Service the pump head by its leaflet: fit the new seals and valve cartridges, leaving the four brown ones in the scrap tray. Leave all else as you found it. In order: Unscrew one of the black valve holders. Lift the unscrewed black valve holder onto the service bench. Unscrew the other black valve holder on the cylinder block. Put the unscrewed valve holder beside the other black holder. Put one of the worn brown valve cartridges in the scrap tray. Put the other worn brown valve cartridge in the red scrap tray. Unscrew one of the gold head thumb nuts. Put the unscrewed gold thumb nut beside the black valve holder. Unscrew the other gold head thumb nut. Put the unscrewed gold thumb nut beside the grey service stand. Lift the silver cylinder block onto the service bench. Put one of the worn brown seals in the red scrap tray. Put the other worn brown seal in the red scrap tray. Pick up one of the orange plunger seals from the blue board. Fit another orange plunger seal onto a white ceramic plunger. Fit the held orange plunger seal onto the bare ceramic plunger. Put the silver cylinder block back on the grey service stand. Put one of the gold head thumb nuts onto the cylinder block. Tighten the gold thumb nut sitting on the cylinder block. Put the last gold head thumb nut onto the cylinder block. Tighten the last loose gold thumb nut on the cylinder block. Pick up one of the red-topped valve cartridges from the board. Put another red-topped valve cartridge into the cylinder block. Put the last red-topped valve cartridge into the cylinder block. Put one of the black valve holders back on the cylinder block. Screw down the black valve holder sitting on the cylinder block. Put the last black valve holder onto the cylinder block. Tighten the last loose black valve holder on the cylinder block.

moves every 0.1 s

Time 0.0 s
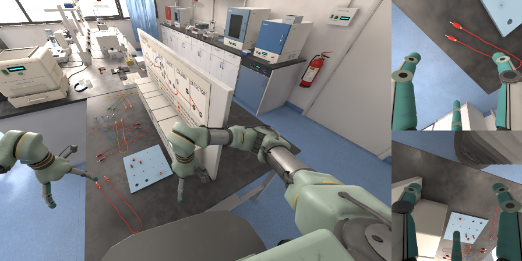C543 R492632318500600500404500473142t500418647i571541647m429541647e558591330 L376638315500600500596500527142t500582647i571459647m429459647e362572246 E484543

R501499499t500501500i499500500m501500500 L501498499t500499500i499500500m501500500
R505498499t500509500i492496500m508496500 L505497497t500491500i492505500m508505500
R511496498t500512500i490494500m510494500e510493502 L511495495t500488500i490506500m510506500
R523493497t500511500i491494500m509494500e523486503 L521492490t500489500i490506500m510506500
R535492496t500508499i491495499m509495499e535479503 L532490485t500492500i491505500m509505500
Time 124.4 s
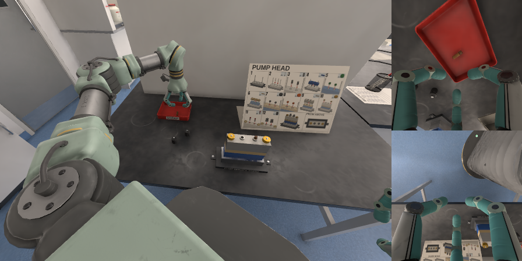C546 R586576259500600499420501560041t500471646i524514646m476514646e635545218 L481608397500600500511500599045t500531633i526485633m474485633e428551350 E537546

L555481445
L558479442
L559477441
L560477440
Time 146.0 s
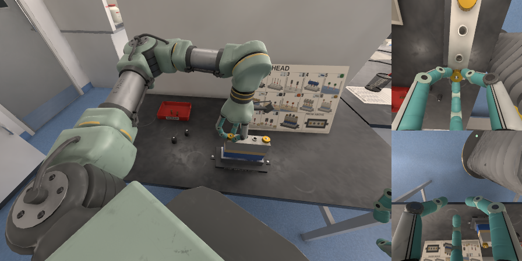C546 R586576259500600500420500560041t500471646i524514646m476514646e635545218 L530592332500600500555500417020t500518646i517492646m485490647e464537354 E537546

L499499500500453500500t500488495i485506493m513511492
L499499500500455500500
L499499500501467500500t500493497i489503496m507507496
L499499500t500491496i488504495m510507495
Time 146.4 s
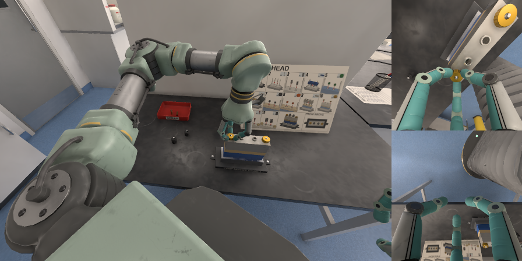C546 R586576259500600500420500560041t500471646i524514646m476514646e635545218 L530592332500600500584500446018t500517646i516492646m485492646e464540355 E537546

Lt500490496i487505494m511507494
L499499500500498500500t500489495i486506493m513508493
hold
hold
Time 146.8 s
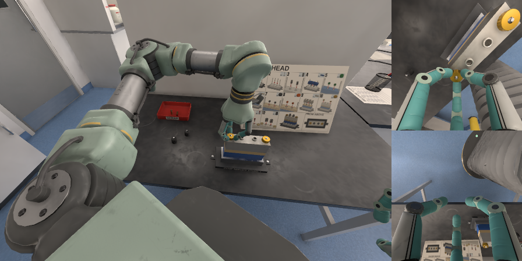C546 R586576259500600500420500560041t500471646i524514646m476514646e635545218 L530592332500600500588500452018t500517646i516492646m485492646e464540355 E537546

L499499500500486500500
L499499500500471500500
L499499500500451500500
L499499500500438500500
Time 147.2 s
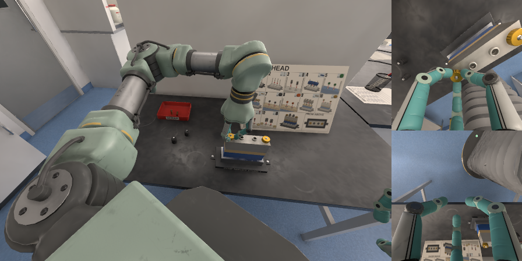C546 R586576259500600500420500560041t500471646i524514646m476514646e635545218 L530592332500600500599500484018t500517646i516491646m485492646e464541355 E537546

L499499500500429500500e504519502
L499499500500426500500t500490496i488506494m513506493
L498499499500425500500t500489495i487507493m514507492
L498499499500425500500
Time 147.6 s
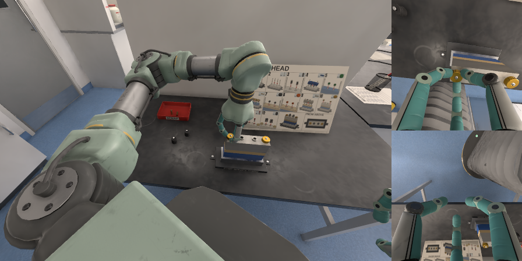C546 R586576259500600500420500560041t500471646i524514646m476514646e635545218 L530592332500600500580500561018t500517646i516492646m485492646e465547356 E537546

L498499499500424500500
L498499499500424501500
Re500500500 L498499499500424501500e508520500
L498499499500424501500
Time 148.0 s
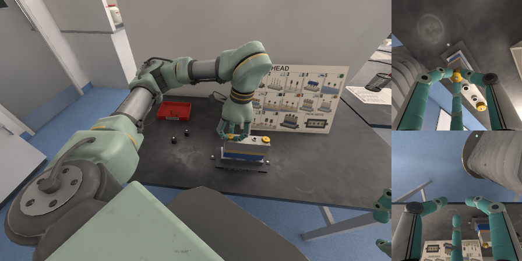C546 R586576259500600500420500560041t500471646i524514646m476514646e635545218 L530592332500600500508500600018t500517646i516492646m485492646e467553356 E537546

L498499499500425500500
L498499498500427500500e506513499
L498499498500428500500e502507500
L498498498500428500500e501500500
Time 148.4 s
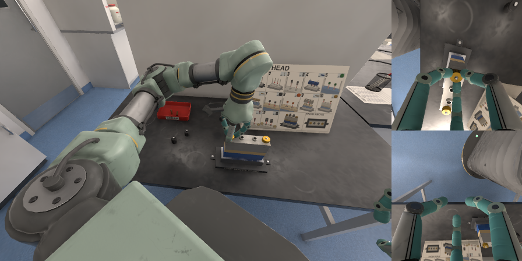C546 R586576259500600500420500560041t500471646i524514646m476514646e635544218 L530592332500600500432500574018t500517646i516492646m485492646e469557355 E537546

L499498498500428500500e501498500
L499498498500429500500
L499499498500444500500
L499499498500465500500
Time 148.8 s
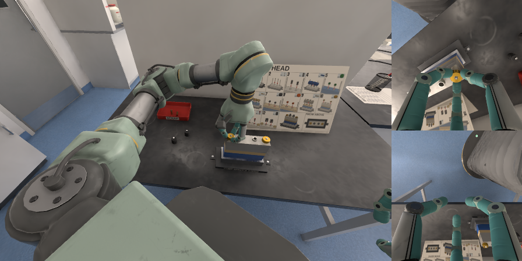C546 R586576259500600500420500560041t500471646i524514646m476514646e635545218 L530592332500600500401500511018t500517646i516492646m485492646e469558355 E537546

hold
hold
hold
hold
L499499499500503500500t500493497i491504496m510505495
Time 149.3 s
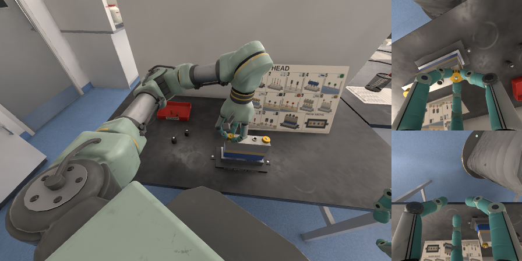C546 R586576259500600500420500560041t500471646i524514646m476514646e635545218 L530592332500600500400500502018t500516646i516491646m485492646e470559355 E537546

L500498499500507500500t500498499i498501499m502501499e497492501
L499496499500517500500t500501500i501500500m499500500
L499493498500529500500t500503500i502499500m498499500
L499492498500547500500t500504500i503499500m498498500
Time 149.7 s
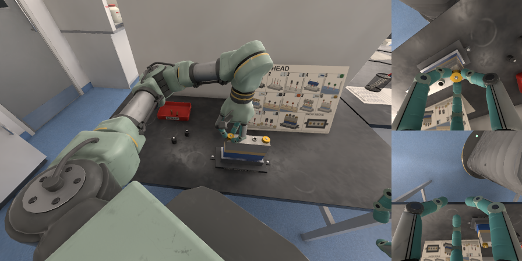C546 R586576259500600500420500560041t500471646i524514646m476514646e635545218 L530592332499600500401499517022t500518647i517490646m482491647e469556355 E537546

L500492499499562500500i503499500m498498500
L500495499499572500500i502499500
L500497500499576500500t500502500
L499498499500578499500m499499500
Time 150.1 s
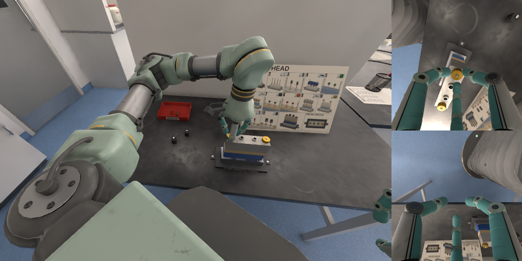C546 R586576259500600500420500560041t500471646i524514646m476514646e635545218 L530590332499600500438500578028t500522647i519489646m481489647e467549355 E537546

L499498499500579499500
L499498499500579499500t500501500
L499499499500579500500
L499499499500578500500
